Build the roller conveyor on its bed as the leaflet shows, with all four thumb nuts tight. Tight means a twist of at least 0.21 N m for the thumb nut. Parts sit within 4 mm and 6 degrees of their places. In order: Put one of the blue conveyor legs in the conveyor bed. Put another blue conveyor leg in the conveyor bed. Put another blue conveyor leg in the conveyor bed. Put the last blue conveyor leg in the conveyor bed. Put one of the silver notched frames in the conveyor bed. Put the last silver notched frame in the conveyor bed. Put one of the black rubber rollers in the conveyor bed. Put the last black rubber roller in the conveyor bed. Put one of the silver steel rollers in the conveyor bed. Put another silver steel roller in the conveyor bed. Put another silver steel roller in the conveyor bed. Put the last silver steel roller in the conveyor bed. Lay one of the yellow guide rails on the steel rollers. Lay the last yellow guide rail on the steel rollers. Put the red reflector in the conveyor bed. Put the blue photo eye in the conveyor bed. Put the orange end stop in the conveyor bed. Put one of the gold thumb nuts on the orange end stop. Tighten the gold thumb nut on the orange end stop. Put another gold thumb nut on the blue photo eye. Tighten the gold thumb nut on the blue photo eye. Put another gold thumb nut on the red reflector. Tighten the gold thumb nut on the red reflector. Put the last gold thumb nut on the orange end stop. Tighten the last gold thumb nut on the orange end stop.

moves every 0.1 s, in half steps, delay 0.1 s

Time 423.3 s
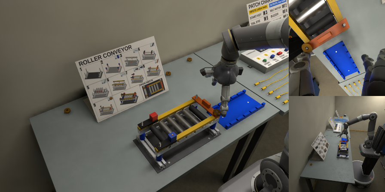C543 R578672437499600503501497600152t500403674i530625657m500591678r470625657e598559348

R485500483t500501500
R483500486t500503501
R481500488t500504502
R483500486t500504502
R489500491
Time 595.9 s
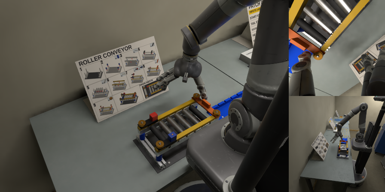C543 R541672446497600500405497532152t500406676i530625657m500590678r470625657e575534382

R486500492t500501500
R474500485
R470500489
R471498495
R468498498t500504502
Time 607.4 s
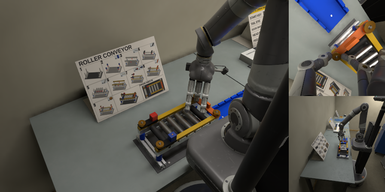C543 R557673442501600497474497403026t500474675i530622659m500523677r470621661e578534379

R500498500t500513496i500498502m500482494r500501499
Rt500524490i500496503m500465483r500495504
Rt500529486i500493506m500458477r500493506
R500500500500506500500t500528487i500492506r500492506
R500498500500522500500t500529487i500492506m500458478r500492506
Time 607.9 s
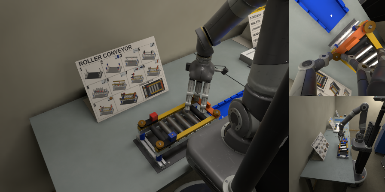C543 R557673442501600497472497404022t500476675i530617663m500521677r470617664e578534379

R500498500500538500500i500492505r500492506
R500498500500546500500i500492505r500492505
R500498500500546500500i500492505r500492505
R500498500500544500500i500493504r500493504
R500498500500542500500i500493504m500458477r500493504
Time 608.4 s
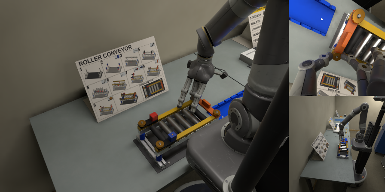C543 R557673441500600496436497423022t500476675i530605671m500521677r470605672e578533379

R500498500500540500500i500493504r500494503
R500498500500538500500
R500498500500534500500i500494503r500496502
R500498500501530498500
R500498500501530498500
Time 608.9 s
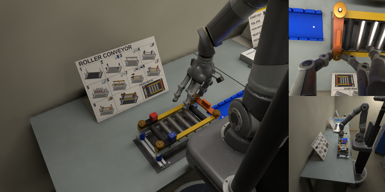C543 R557673441499600497414497450022t500476675i530596675m500521677r470598675e578533378

R502498501500532500500
R502498501500532500500
R500498500500530500500
R500498500500530500500
R500498500500528500500
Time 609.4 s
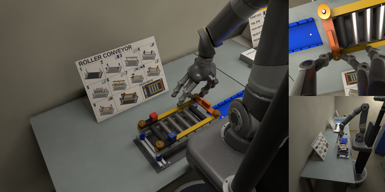C543 R556673441498600497402497478022t500477675i530595676m500522677r470597676e578533377

hold
R500498500500504500500
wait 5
R500496500
hold
hold
R500496500500514500500
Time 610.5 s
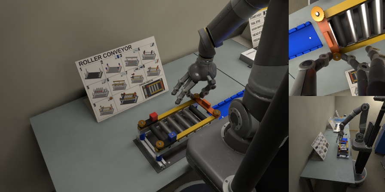C543 R556673441497600497401497485022t500476675i530595676m500522677r470597676e578533377

R500496500500526500500
R500496500500532500500
R500496500500530500500
R500496500500518500500
hold
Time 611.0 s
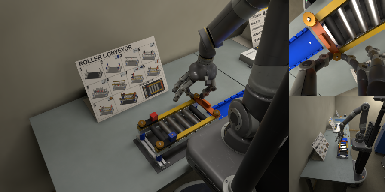C543 R556673441497600498400497508022t500476675i530595676m500522677r470597676e578533376

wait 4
R502494501
hold
hold
Rt500514495m500477491r500499500
Rt500499500m500499500r500501500
Rt500499500m500501500r500501500
Rt500498500m500502500
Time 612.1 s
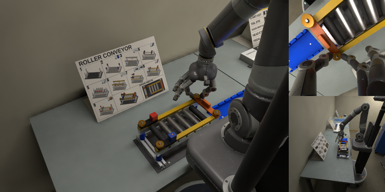C543 R556673441497600498400497509025t500475675i530595676m500523678r470597676e578533376

R500498500t500497499m500502499r500499500
Rt500495500i500508496m500504500r500507496
Rt500495500i500519490m500504500r500515491
Ri500520488r500520487
Ri500517488m500502500r500518487
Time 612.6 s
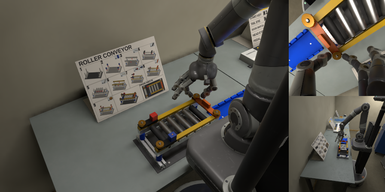C543 R556672441497600498400497509035t500470675i530608670m500528678r470607670e578533376

Ri500512491r500513490
Ri500508493
Ri500504496r500504497
Ri500501499r500502498
Ri500503497
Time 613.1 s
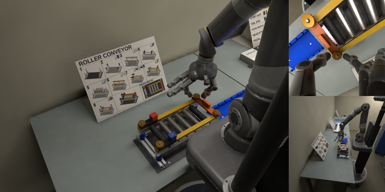C543 R556672441497600498400497509037t500469675i530620661m500529678r470624657e578533376

Ri500503497
Ri500505496r500504497
Ri500503497
R500504500r500503497
Ri500505496
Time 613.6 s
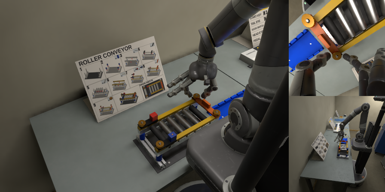C543 R556672441497600498400497509037t500469675i530620661m500529678r470625657e578533376

Ri500505496
hold
Ri500503497
R500500500500496500500
R500500500500470500500
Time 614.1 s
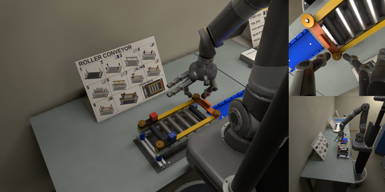C543 R556673441497600498400497509037t500469675i530624658m500529678r470625656e578533376

R500498500500442500500
R500498500500430500500
R500500500500428500500
R501502498501428498500
R503502500501428498500
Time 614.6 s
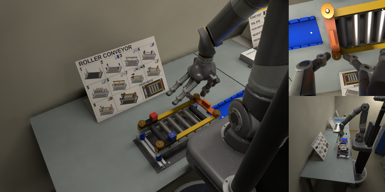C543 R557673441498600497412497453037t500469675i530625657m500529678r470625656e578533377

R500500500500428500500
R499500502499428502500
R500500500500428500500
R500500500500434500500t500503500m500496500
R499500502500460500500t500511500m500489500
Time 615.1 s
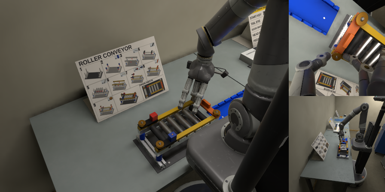C543 R557673441501600497463497407037t500469675i530625657m500529678r470625656e578533379

R499500502m500489500
Rt500503500i500499501m500495499r500499501
Rt500511495i500494505m500480491r500494505
R500500500500500500500t500522490i500493506m500465482r500493506
R500500500500504500500t500528487i500492506m500460478r500492506
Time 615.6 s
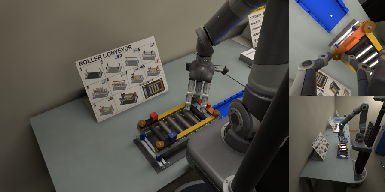C543 R557673442501600497474497404024t500474675i530622659m500522677r470622659e578534379

R500498500500522500500i500492506r500492506
R500498500500540500500t500528487i500492506m500459478r500492506
R500498500500548500500i500492505r500492505
R498498499500550500500i500492505r500492505
R498498499500550500500t500528488i500492505r500492505
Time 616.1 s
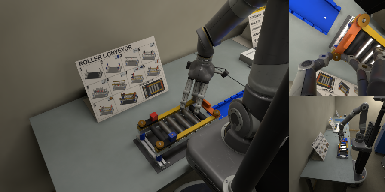C543 R557673441500600496446497416023t500476675i530609668m500521677r470609668e578533378

R500498500500550500500i500492505r500492505
R500498500500550500500i500492505r500492505
R499498502500548500500i500493504r500492504
R498498503500542500500
R499496504500536500500
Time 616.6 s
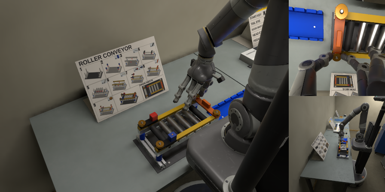C543 R557673441499600496414497449022t500476675i530598675m500521677r470598675e578533378

R499498504501532498500
R499498504503532500500m500458478r500498501
R499496504502532501500
R501498506500534500500
R501498506500534500500
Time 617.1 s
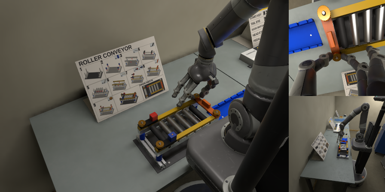C543 R557673440498600497402497479022t500477675i530597676m500522677r470595676e578533377

R501498506500532500500
R500498503500532500500
R502498501501532498500
R502498501501520498500
hold
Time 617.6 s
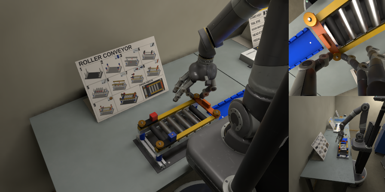C543 R556673441497600498400498508022t500477675i530597676m500522677r470594677e578533376

R502498501500502500500
hold
Rt500520492m500467485
Rt500507498m500488496
Rt500499500m500501500
Rt500498500m500502500
Rt500497500m500502500
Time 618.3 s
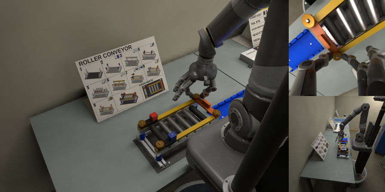C543 R556673441497600498400498509027t500475675i530597676m500525678r470594677e578533376

R500500500t500496500m500503500
Rt500495500i500513492m500504500r500515492
Ri500517490r500517491
Rt500497501i500516490r500517490
Ri500516489r500515489
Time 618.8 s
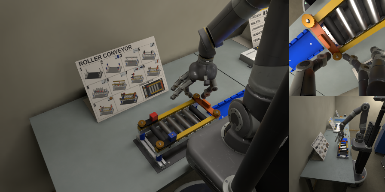C543 R556673441497600498400498509036t500470675i530612667m500529678r470610668e578533376

Ri500512491r500513490
Rr500510492
Ri500504497
hold
Rr500501499
